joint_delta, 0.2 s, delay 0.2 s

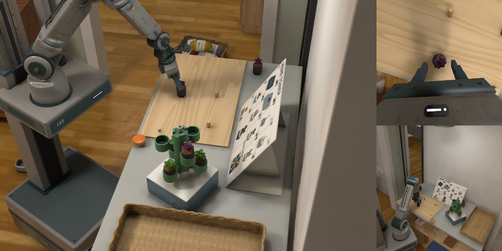R joints -32 32 19 120 -39 15 35, 395 370 82, 19 22 -96, 74 -67 -1, 60. Torso joints 505. Camera 1448 -886 1399, -45 56 -69, 80 60 -3

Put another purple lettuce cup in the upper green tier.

R459539452484478467525500
